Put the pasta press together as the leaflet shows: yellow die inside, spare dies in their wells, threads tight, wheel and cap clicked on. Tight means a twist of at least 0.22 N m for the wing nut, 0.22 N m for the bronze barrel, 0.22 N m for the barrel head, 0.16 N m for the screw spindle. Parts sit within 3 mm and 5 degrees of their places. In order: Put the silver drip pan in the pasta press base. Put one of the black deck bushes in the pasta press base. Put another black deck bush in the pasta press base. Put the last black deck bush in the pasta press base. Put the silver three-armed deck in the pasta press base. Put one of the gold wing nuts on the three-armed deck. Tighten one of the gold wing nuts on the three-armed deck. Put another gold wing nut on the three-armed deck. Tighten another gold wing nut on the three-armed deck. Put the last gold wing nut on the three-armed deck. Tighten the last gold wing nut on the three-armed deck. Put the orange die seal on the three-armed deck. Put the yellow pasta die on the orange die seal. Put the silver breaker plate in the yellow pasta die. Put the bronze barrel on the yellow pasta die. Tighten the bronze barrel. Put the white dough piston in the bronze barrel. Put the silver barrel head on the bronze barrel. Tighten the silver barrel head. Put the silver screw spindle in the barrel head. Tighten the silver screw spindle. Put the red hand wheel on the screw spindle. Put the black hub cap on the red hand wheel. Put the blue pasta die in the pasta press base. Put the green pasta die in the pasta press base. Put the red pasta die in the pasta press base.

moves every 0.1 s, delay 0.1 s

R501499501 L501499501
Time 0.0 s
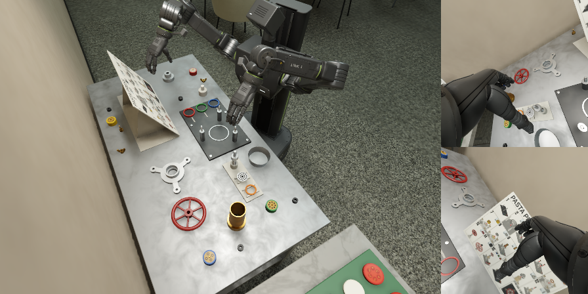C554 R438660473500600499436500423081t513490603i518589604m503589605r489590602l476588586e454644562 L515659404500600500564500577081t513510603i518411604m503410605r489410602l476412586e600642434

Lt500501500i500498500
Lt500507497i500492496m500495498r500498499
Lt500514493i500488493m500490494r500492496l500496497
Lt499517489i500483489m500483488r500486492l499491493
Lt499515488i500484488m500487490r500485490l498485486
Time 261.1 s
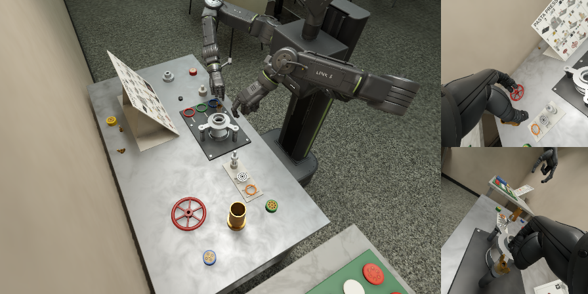C554 R502691459515594468513466407000t518537568i514541605m505537562r492534555l481532550e491644567 L521647394500600500595500532050t513492605i520429605m505429605r492466556l482467551e613613375

hold
hold
R499496503502503500500
R496493506504506500500
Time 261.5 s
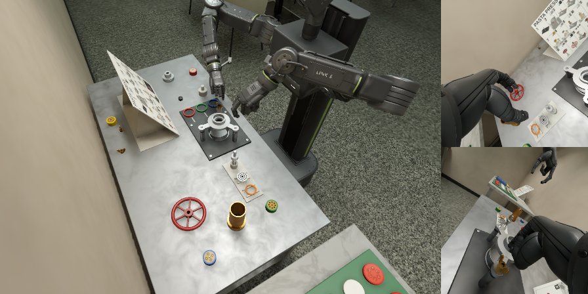C554 R502691459515594468513466407000t518537568i514541605m505537562r492534555l481532550e491643567 L521647394500600500595500532050t513492605i520429605m505429605r492466556l482467551e613613375

R493488510506511501500
R491484512507514501500
R489481514509517501500
R487480516510519501500
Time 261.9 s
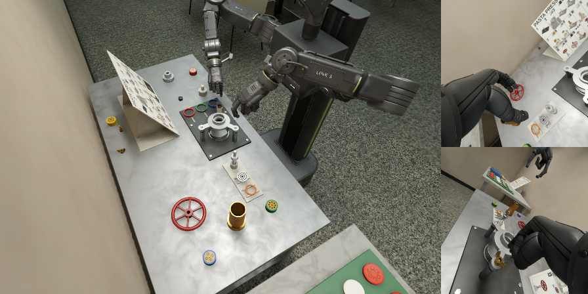C554 R499687462511596473502472404000t518537568i514541605m505537562r492534555l481532550e493640569 L521647394500600500595500532050t513492605i520429605m505429605r492466556l482467551e613613375

R486479518510520501500
R485479519510520502500e512482509
R485479519510520502500
R485478519511520501500
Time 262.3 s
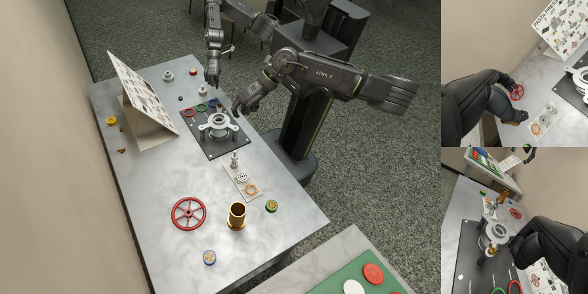C554 R495681468506598481481483403000t518537568i514541605m505537562r492534555l481532550e497635572 L521647394500600500595500532050t513492605i520429605m505429605r492466556l482467551e613613375

R485477519511521501500
R484477519511521501500
R483477520510521501500
R481476522509521501500
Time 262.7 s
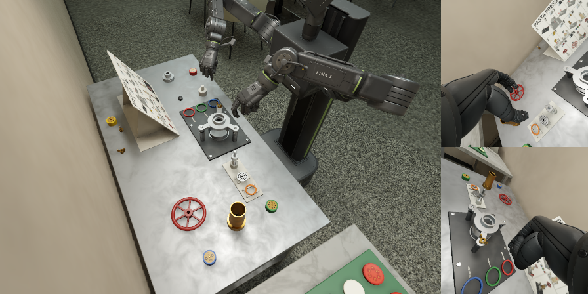C554 R489674474502600492460493409000t518537568i514541605m505537562r492534555l481532550e500630574 L521647394500600500595500532050t513492605i520429605m505429605r492466556l482467551e613613375

R479476525507521500500
R476475529505522500500
R473474532503522500500e511499513
R470472534502523501500e511500513
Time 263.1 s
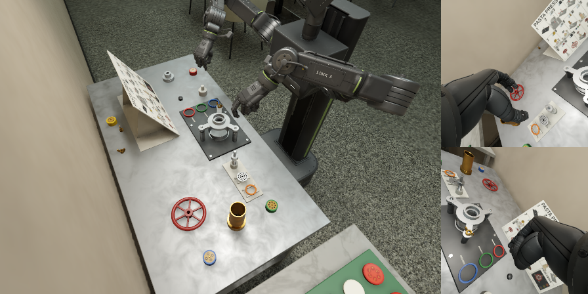C554 R482667482501600498440499420000t518537568i514541605m505537562r492534555l481532550e502628576 L521647394500600500595500532050t513492605i520429605m505429605r492466556l482467551e613613375

R469472534501522500500e511500512
R470473534501522500500
R473476531501520500500
R476479527501518501500
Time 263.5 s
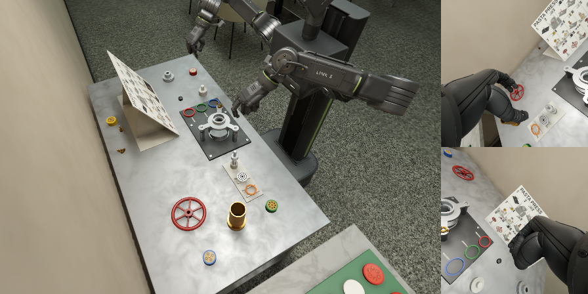C554 R471657494501600499420500439000t518537568i514541605m505537562r492534555l481532550e507628581 L521647394500600500595500532050t513492605i520429605m505429605r492466556l482467551e613613375

R481483522501515501500
R486487516501511500500
R491492510501507500500
hold
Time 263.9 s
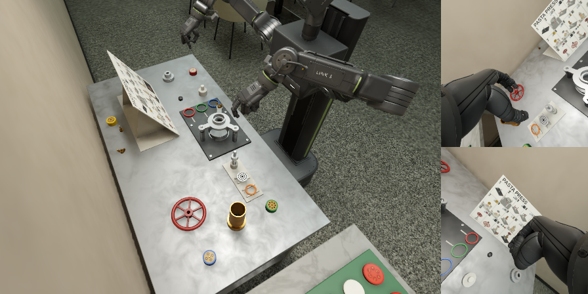C554 R466653500500600499413500450000t518537568i514541605m505537562r492534555l481532550e507628582 L521647394500600500595500532050t513492605i520429605m505429605r492466556l482467551e613613375

R499498502
hold
hold
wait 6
B505500495
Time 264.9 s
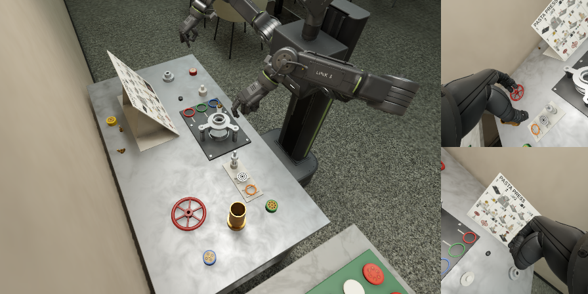C554 R466653501500600500412500452000t518537568i514541605m505537562r492534555l481532550e507628582 L520647394500600500595500532050t513492605i520429605m505429605r492466556l482467551e613613375

B514501487
B526502477
B537502467
B546502459
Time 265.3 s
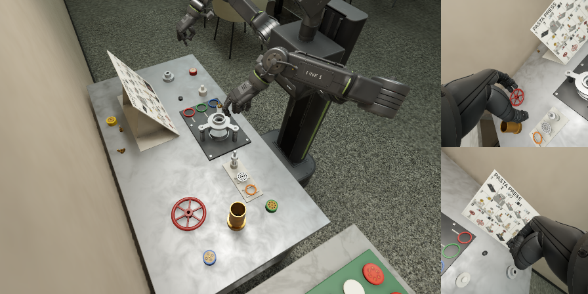C554 R461652503500600500410500456000t518537568i514541605m505537562r492534555l481532550e506628582 L511647394499600500596501527050t513492605i520429605m505429605r492466556l482467551e605613372

B553502453
B558502449
B560502446
B560502446
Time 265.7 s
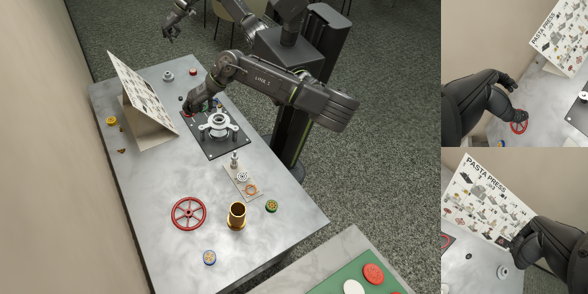C554 R443653510500600500405500469000t518537568i514541605m505537562r492534555l481532550e500628583 L478647395500600500599500514050t513492605i520429605m505429605r492466556l482467551e571613362

B557502449
B552502454
B544502460
B535502468
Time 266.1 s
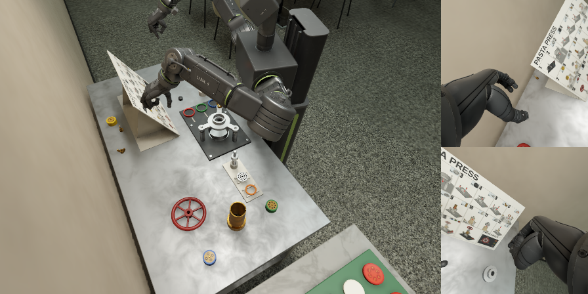C554 R427653521500600500402500482000t518537568i514541605m505537562r492534555l481532550e494628585 L445647402500600500600500500050t513492605i520429605m505429605r492466556l482467551e532613356

B525501478
B514501488
hold
hold
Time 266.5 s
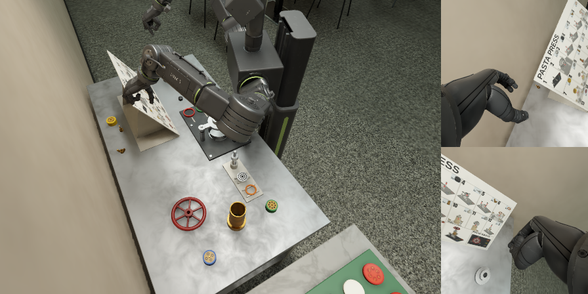C554 R422653526500600500401500488000t518537568i514541605m505537562r492534555l481532550e491628586 L433647406500600500600500494050t513492605i520429605m505429605r492466556l482467551e513613354

hold
hold
hold
hold
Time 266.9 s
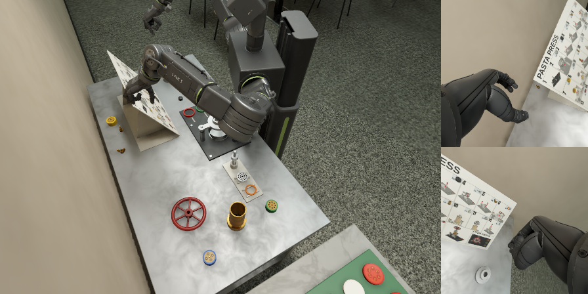C554 R422652526500600500401500488000t518537568i514541605m505537562r492534555l481532550e491628586 L434647406500600500600500494050t513492605i520429605m505429605r492466556l482467551e513613355

hold
L501500499
L495506497500503500500t500499500
L488513494500506500500
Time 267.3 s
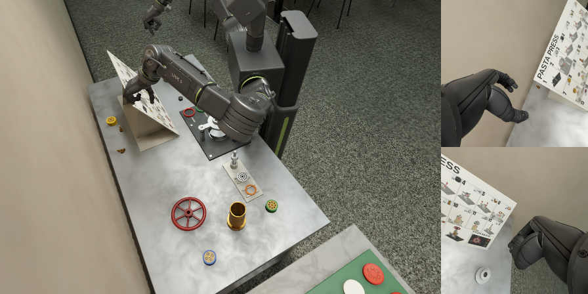C554 R422652526500600500401500488000t518537568i514541605m505537562r492534555l481532550e491628586 L434647406500600500600500494050t513492605i520429605m505429605r492466556l482467551e513613355

L480522490500511500500t500494500i500503500m500503500r500500499l501500499
L473528488500514500500t500499500i500501500m500501500
L468533485500517501500t500496500i500502500m500502500
L464537485500518501500t500501500
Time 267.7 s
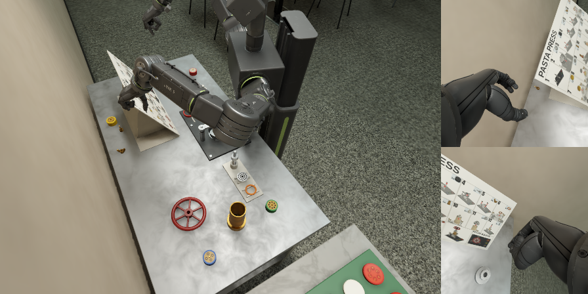C554 R422653526500600500401500488000t518537568i514541605m505537562r492534555l481532550e491628586 L427654403500600500598500483046t513489605i520431605m505431605r492466555l483467550e510617353

L462540484500519501500t500501500e475522500
L461542485500520501500e471522502
L461544488500520501500e469524505
L463546492501520501500t500499500e467527506
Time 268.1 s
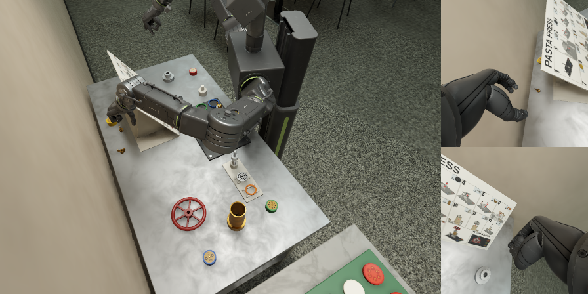C554 R422653526500600500401500488000t518537568i514541605m505537562r492534555l481532550e491628586 L415666399500600500593500462045t513489605i520432605m505432605r492466555l483467550e502624353

L465548498501520501500t500499500e465529510
L468548505500520501500e464529512
L470548512500520501500i500501500m500501500e463530516
L473548518500519501500i501500500m500500501e464530519
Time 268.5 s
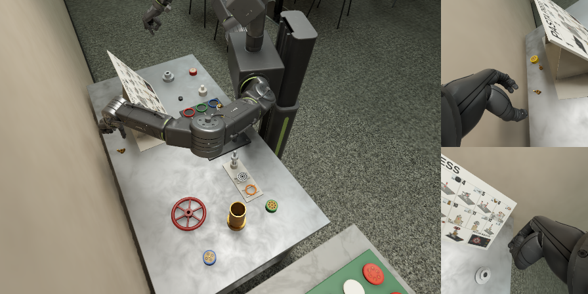C554 R422653526500600500401500488000t518537568i514541605m505537562r492534555l481532550e491628586 L403681398501600500582500443045t513489605i520432605m505432605r492466555l483467550e492632356

L476548522500518501500t500495500i500502500m500502500
L478547525500517501500t500499500
L479548525500516501500t500496499i500503499m500503499
L480549524500515501500t500501500i500501500m500501500
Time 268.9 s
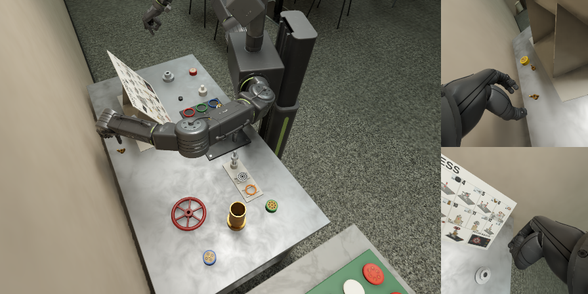C554 R422653526500600500401500488000t518537568i514541605m505537562r492534555l481532550e491628586 L395696405501600500569500428041t513487605i520433605m505433605r492466555l483467550e480642362

L483547521501511501500
L487543516501508501500e480528523
L492535512e486521517
L495527508
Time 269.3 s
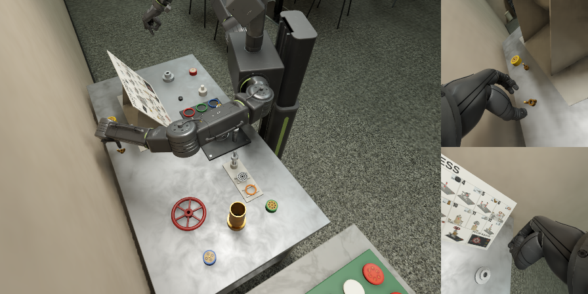C554 R422653526500600500401500488000t518537568i514541605m505537562r492534555l481532550e491628586 L390711411501600501560500420041t513487605i520434605m505434605r492466555l483467550e472652370

L498516505
L500508502
hold
hold
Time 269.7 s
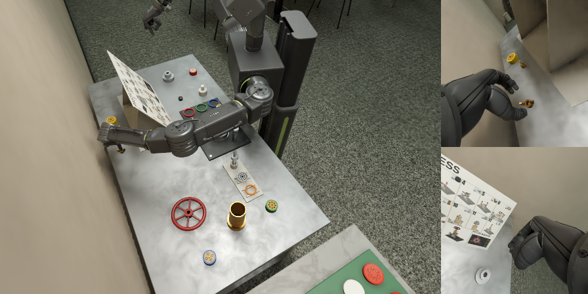C554 R422653526500600500401500488000t518537568i514541605m505537562r492534555l481532550e491628586 L389717413500600501559501419041t513487605i520434605m505434605r492466555l483467550e470656373

hold
L501503500500501500500t500499500
L501506501500503500500
L501511501500506500500t500495500i500503500m500502500
L501514502500507501500t500498500i500502500
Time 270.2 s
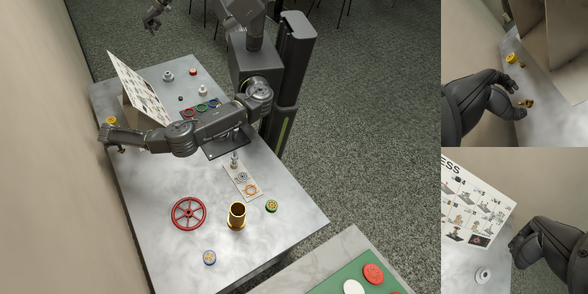C554 R422653526500600500401500488000t518537568i514541605m505537562r492534555l481532550e491628586 L389718413500600501558501419040t513487605i520434605m505434605r492466555l483467550e470657373

L501517502499507500500t500495499i500503499m500503499
L501518501499506501500t500500499i500501500m501500500
L501518500t500501500m500501500
L501516500500502500500t500501500m500499500
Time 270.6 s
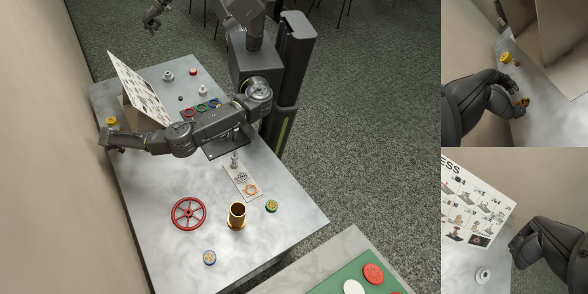C554 R422653526500600500401500488000t518537568i514541605m505537562r492534555l481532550e491628586 L388724414500600500551500414035t513483604i520437605m506436605r492466555l483467550e468662376

L501512499t500496500i500502500m500502500
L501509499t500500501i500501500m500501500
Lt500501500
L501503499
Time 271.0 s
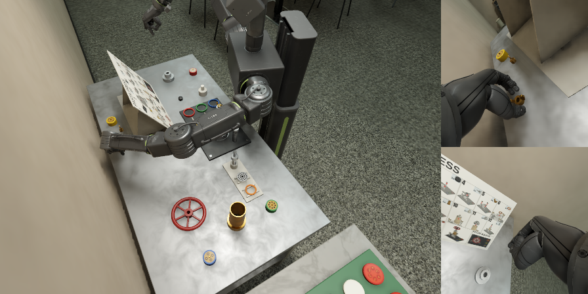C554 R422653526500600500401500488000t518537568i514541605m505537562r492534555l481532550e491628586 L388728413500600500551500414032t513483605i520438605m505437605r492466555l483467550e468664377

hold
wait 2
Lt500498500i500503500m500502500
Lt500496500i500505500m500504500
Lt500496500i500505500m500504500
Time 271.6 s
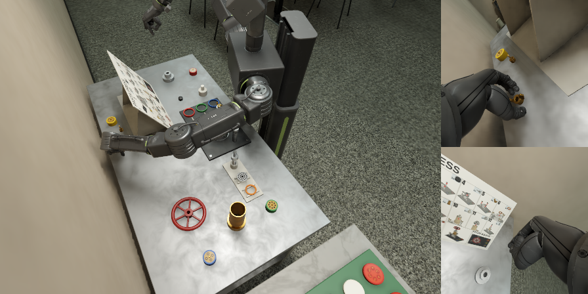C554 R422653526500600500401500488000t518537568i514541605m505537562r492534555l481532550e491628586 L388728413500600500551500414032t513483604i520439605m505438605r492466555l483467550e468665377

Lt500496500i500505500m500504500
Lt500496500i500505500m500504500
Li500505500m500504500
Lt500496500i500506500m500504500
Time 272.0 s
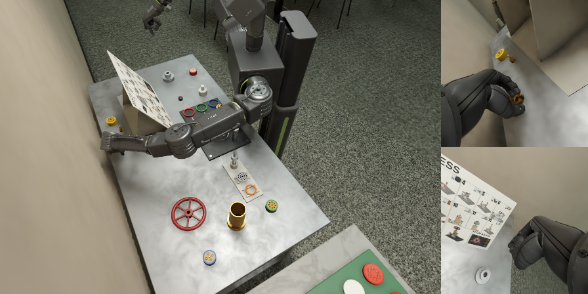C554 R422653526500600500401500488000t518537568i514541605m505537562r492534555l481532550e491628586 L388728413500600500551500414022t513479604i520445606m505443605r492466555l483467550e468665377

Lt500496500i500506500m500504500
Lt500496500i500505500m500504500
Lt500496500m500504500
Lt500501500i500501499m500504500
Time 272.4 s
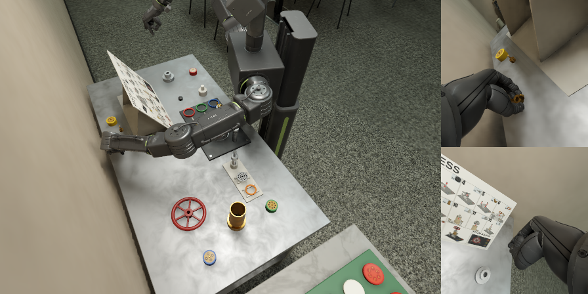C554 R422653526500600500401500488000t518537568i514541605m505537562r492534555l481532550e491628586 L388728413500600500551500414014t513476605i520450606m505448605r492466555l483467550e468665377

Lt500495499i499504499m500501500
Lt501489497i498507498m500503498r500500498l500500498
Lt501486496i498508498m500503498
Lm500504498r500500497l500500498
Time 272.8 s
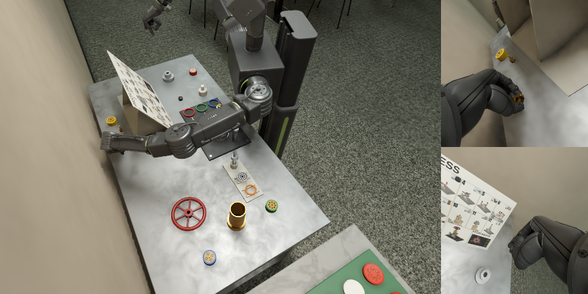C554 R422653526500600500401500488000t518537568i514541605m505537562r492534555l481532550e491628586 L388728413500600500551500414012t512474604i520451606m505450605r492466554l483467549e468665377

Lt502486496i499509497m499505498l500500498
Lr500500498
Lt502487496r500500498l500500498
Lt502486496i498509497m500506498r500500498
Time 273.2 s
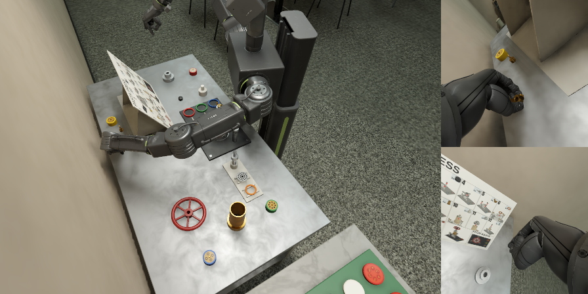C554 R422653526500600500401500488000t518537568i514541605m505537562r492534555l481532550e491628586 L388728413500600500551500414010t512474604i521452606m505450605r492466551l482467546e468665377

L502494499t502485495r500500498l500499498
L503485499500499500500r500500498
L505473497500498500500r500499498l500499498
L508463495500495500500e510474483
L514457491500492500500e516467476
